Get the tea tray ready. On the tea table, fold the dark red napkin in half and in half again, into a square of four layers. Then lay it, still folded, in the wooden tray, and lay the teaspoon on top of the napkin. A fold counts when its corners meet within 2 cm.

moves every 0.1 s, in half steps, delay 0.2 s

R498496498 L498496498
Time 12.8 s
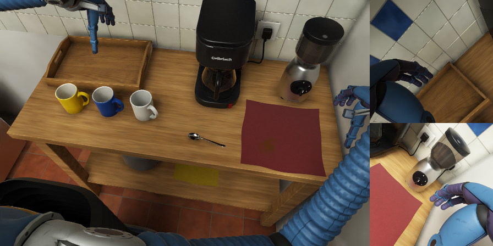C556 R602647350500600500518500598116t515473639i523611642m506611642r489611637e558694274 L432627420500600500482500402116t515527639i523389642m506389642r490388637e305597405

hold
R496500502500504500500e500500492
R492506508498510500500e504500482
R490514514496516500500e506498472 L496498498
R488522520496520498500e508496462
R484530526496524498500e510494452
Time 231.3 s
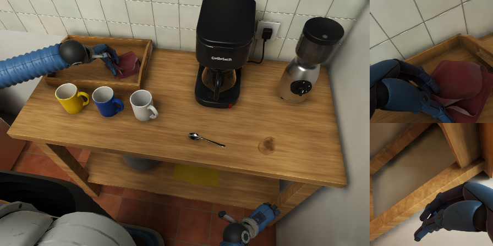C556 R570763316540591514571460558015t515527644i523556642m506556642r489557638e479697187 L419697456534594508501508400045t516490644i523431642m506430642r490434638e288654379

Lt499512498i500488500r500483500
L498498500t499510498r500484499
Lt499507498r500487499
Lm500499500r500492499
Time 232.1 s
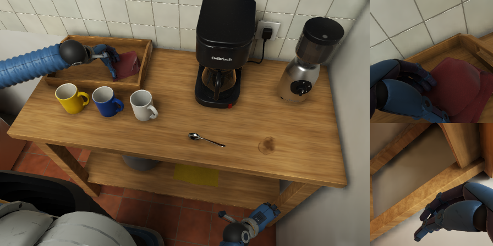C556 R570763316540591514571460558015t515527644i523556642m506556642r489557638e479697187 L419697457534594508501508400079t515506641i523413642m506413642r490407637e288654379

L500502498r500502500
hold
Lt499499500
Lt500497501i500502500m500501500r500503500
Lt500492503i500505500m500503500r500506500
Lt500488504i500507500m500504500r500507500
Lt500490503
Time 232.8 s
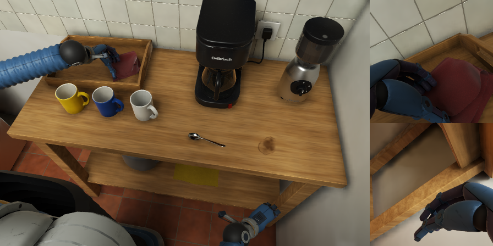C556 R570763316540591514571460558015t515527644i523556642m506556642r489557638e479697187 L419697456534594508501508400078t515507641i523414642m506413642r490412637e288655379

Lt499494501i500501500m500501500
Lt499498500i500499500r499502500
Lr499503500
L498496498500500500500m500501500r500505500
L498496498t499499500
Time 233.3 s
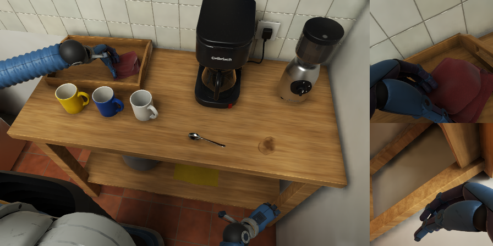C556 R570763316540591514571460558015t515527644i523556642m506556642r489557638e479697187 L419697456534594507501507400068t516501643i523419642m506416642r490418637e288654379

L496496500
L492488498
L488480494m500501500
L482474492502500500500
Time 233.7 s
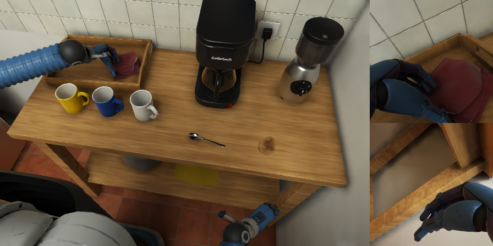C556 R570763316540591514571460558015t515527644i523556642m506556642r489557638e479697187 L419697456534594507501507400068t515501643i523419642m506417642r490422637e288654379

L474474492504502502500t500503499i500495500m500496500r500491500
L466474494506506508500t500504499i500494500m500495500r500489500
L474482496506506508500
hold
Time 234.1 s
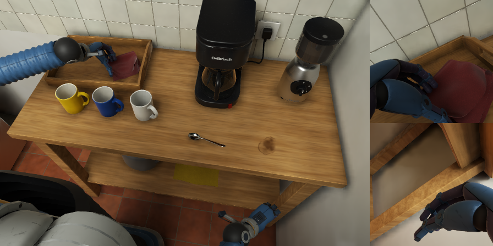C556 R570763316540591514571460558015t515527644i523556642m506556642r489557638e479697187 L416693455534594508500509400069t515501643i523418642m506417642r490420637e284653378

hold
L500496498
L498492498502506502500t500497500i500504500m500504500r500504500
L496486500504512504500t500493501i500507500m500507500r500507500
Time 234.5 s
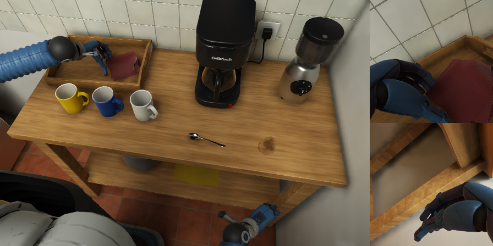C556 R570763316540591514571460558015t515527644i523556642m506556642r489557638e479697187 L412691455530595510497511401076t515504642i523413642m506413642r490412637e281651378

L492480502508520508500t500490501i500510500m500510500r500510500
L492474504510528510500t500490501i500511500m500511500r500511500
L492472502510534510500t500490501i500511500m500511500r500511500
L494476500510536510500t500490501i500511500m500510500r500511500
